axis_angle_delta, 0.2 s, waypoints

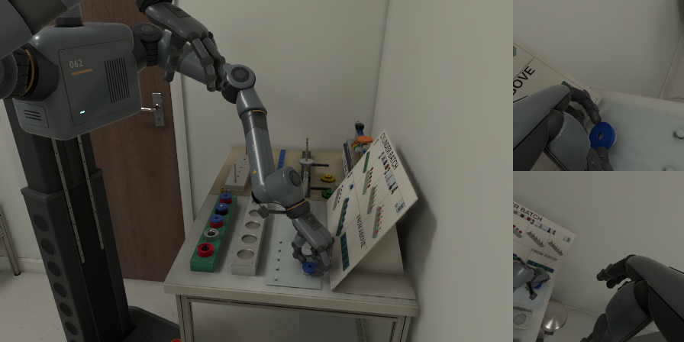R 468 -85 488, 0 0 -100, 100 0 0, 96, tips 17 -13 122, 29 106 123, 6 107 125, -18 107 121. L 681 58 12, 1 -1 -100, -97 26 -1, 19, tips 17 -21 108, 26 -69 109, 6 -44 74, -13 -40 66. Base. Camera 902 -687 645, -41 81 -43, 89 45 0

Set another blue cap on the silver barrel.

right position: 0.0 0.0 0.0; thumb: 0.0 0.0 0.0
left position: 0.0 -0.1 0.0; rotation: -0.31 0.43 -0.85 0.2; gripper: 0.4; thumb: 0.1 -0.4 -0.2; index: 0.0 0.5 -0.2; middle: 0.0 0.0 -0.1; ring: 0.0 -0.1 -0.2
base: 0.0 0.0 0.0
